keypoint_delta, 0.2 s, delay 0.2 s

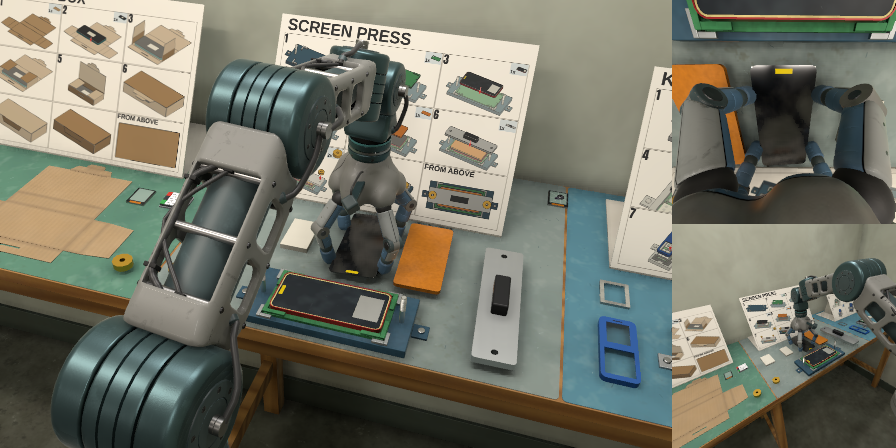R 55 630 795, 0 100 0, -48 0 88, 98, tips 0 -58 157, 59 0 157, 0 59 157, -57 0 157. Camera 647, 1 60 80, 100 -2 0

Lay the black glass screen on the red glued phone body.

R500494500492500513507500487t500512499i479500497m500480497r520500497
